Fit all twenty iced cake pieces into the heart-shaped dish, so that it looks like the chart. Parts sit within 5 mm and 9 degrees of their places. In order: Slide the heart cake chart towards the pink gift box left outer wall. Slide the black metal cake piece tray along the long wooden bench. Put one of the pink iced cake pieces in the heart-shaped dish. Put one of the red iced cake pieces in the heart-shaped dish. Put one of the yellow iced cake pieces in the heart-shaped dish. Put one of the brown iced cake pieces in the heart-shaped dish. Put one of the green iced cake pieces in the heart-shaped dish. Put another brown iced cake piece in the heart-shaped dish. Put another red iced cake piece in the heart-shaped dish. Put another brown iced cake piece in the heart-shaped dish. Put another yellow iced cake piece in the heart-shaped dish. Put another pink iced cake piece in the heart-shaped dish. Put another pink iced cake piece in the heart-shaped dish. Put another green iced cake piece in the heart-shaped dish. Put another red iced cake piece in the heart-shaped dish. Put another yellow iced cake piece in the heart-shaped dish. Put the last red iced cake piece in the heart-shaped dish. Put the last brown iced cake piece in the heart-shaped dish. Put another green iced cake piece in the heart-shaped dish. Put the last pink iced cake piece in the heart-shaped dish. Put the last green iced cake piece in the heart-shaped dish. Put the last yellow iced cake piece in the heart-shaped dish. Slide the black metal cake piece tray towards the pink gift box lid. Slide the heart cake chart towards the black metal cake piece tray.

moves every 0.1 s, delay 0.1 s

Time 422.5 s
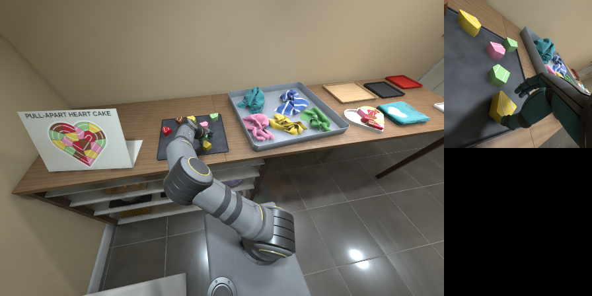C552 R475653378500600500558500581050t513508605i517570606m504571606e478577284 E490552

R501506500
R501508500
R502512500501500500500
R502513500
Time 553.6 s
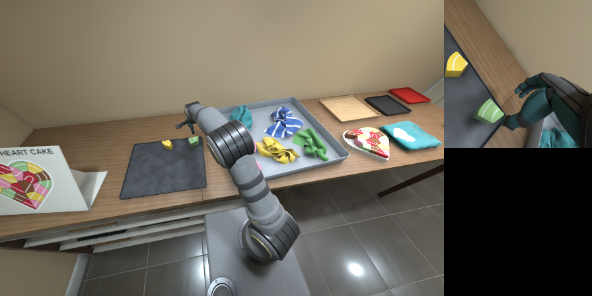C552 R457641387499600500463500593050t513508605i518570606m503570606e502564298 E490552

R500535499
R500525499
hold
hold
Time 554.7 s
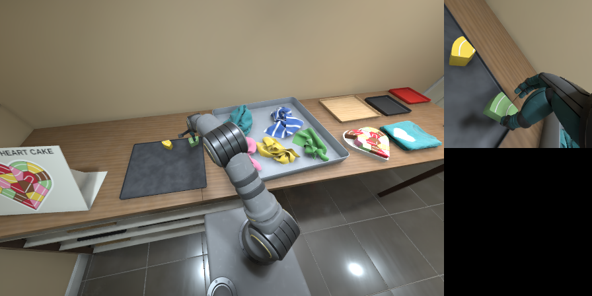C552 R457653387500600500463500593050t513508605i518570606m503570606e499568302 E490552

R502506500
R502509501500498500500
R502513501
R502515500500498500500
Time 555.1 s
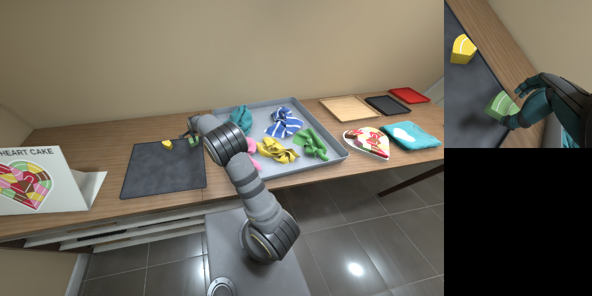C552 R457655387500600500462500592050t513508605i518570606m503570606e499569302 E490552

R501516500
R501514500
R501511500
R501508500
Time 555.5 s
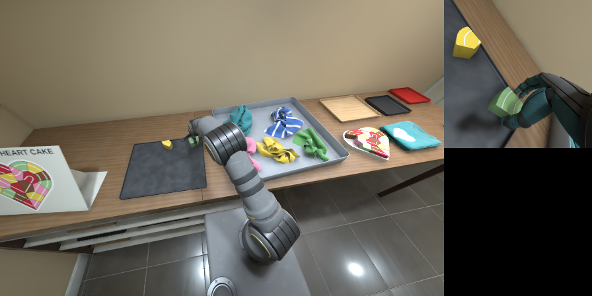C552 R458660387500600500461500592050t513508605i518570606m503570606e499571304 E490552

hold
hold
hold
hold
Rt500503500i500498500m500497500
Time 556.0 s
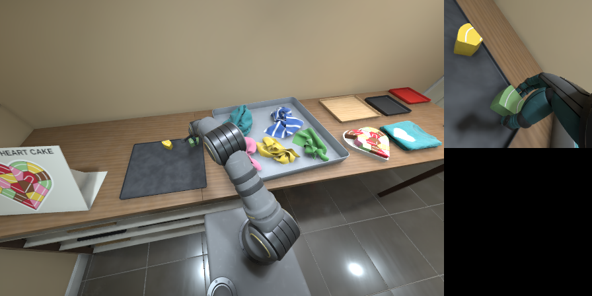C552 R458661387500600500461500592050t513508605i518570606m503570606e499572305 E490552

Rt500505500i500496500m500495500
Rt500505500i500496500m500495500
Rt500505500i500495500m500494500
Rt500504500i500495500m500494500
Rt500504500i500494500m500494500
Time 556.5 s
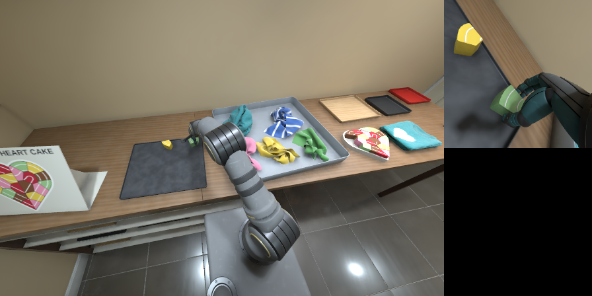C552 R458661387500600500461500592040t513513605i518566606m503565606e499572305 E490552

Rt500499500i500497500m500499500
Rt500504499i500497499m500499499
Rt500507499i500497499
Rt500508499i500497499m500498499
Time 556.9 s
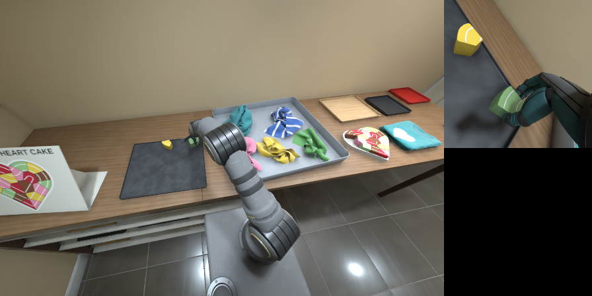C552 R458661387500600500461500592037t513513605i518563606m503562606e499572305 E490552

hold
Ri500496500
hold
hold
R501495500
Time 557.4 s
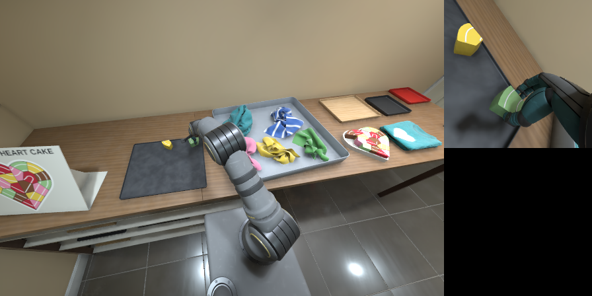C552 R458661387500600500461500592036t513514604i518563606m503562605e499572305 E490552

R501490500
R501480500
R500470500
R500460500
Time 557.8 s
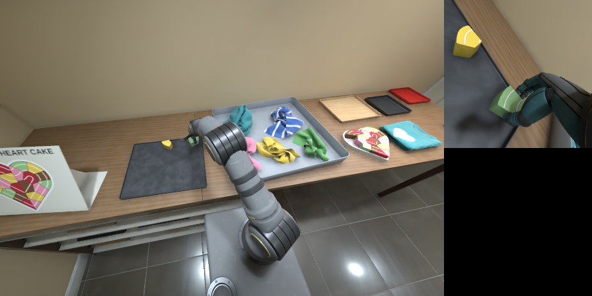C552 R458659387500600500461500592036t513514604i518563606m503562605e499571304 E490552

R500452500
R501448500
R501447500
R501450500
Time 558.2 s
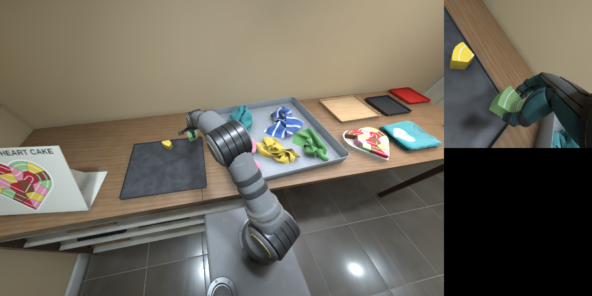C552 R458646387500600500461500592036t513514604i518563606m503562605e501566300 E490552

R501455501
R501465500
R501475500
R501485500
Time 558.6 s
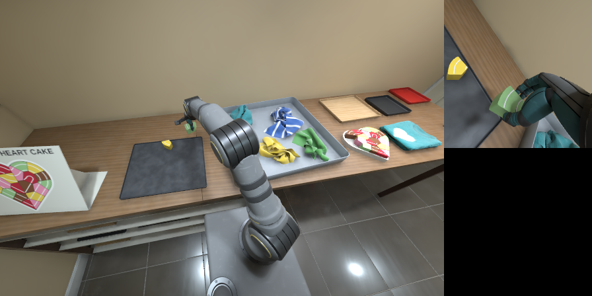C552 R458632387500600500461500592036t513514604i518563606m503562605e504562297 E490552

hold
hold
hold
hold
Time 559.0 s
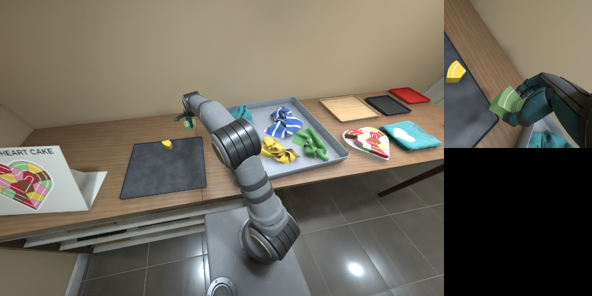C552 R458628387500600500461500592036t513514604i518563606m503562605e504561296 E490552

hold
B499495500
B497487500
Rt501506500 B495477500
B493468500
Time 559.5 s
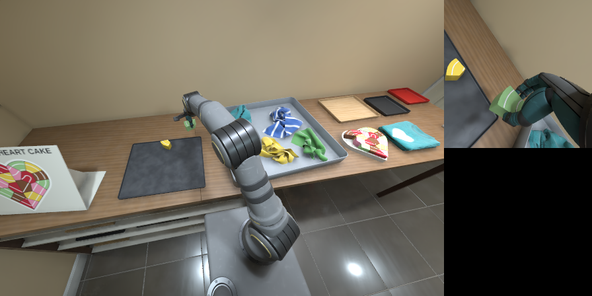C552 R458628387500600500461500592036t513514604i518563606m503562605e504561296 E490552

B491459501
R501499500 B489450501
B487443501
B486438500
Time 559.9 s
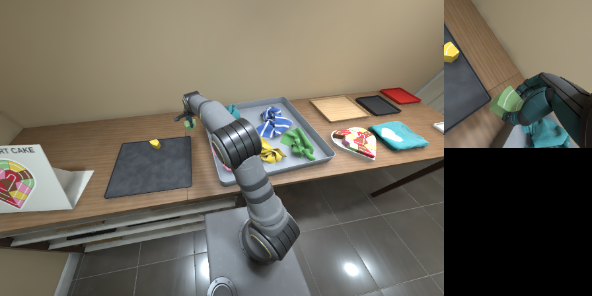C552 R458628387500600500461500592036t513514605i518563606m503562605e502561297 E490552

B485433500
B485430501
B485428501
B484428501
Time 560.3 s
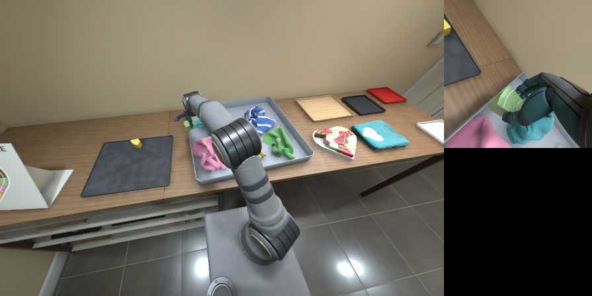C552 R458628387500600500461500592036t513514605i518563606m503562605e501561297 E490552

B484429501
B485432501
B486435500
B487440500
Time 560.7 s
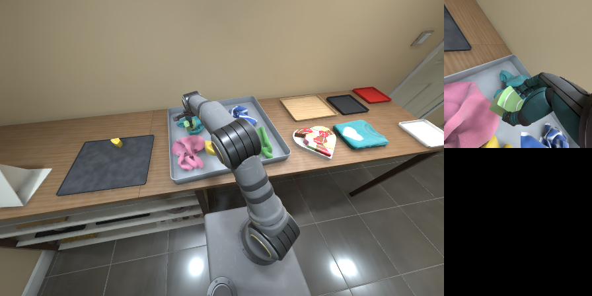C552 R457628387500600500461500592036t513514605i518563606m503562605e500561297 E490552

B488447501
B490455501
B492463500
B494472500
